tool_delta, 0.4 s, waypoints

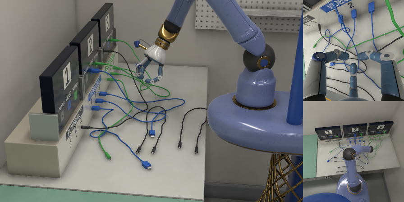R -33 715 1731, -49 83 -28, 58 54 61, 24, tips 0 -20 133, 17 10 132, -17 10 132. Base. Camera 1645, 0 42 91, 100 -1 0

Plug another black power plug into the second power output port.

R370443548498475475501t500500500i500500501m500500500 B500500500
